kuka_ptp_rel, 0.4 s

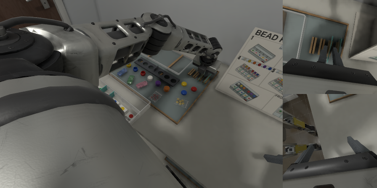R joints 93 55 -116 120 -81 43 -39, 351 -112 943, -4 50 -86, 100 8 0, 110. L joints 75 19 -107 38 -97 45 37, 668 244 848, 41 6 -91, 14 -99 0, 18. Torso joints 478. Base. Head 50 53. Camera 88 57 1343, 39 46 -80, 77 -64 0

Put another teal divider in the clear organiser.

R: PTP_REL {A1 -0.02, A2 0.03, A3 0.00, A4 -0.03, A5 0.05, A6 0.00, A7 -0.09}
L: PTP_REL {A1 -1.65, A2 -1.81, A3 0.81, A4 -4.03, A5 1.26, A6 -0.64, A7 -2.79}
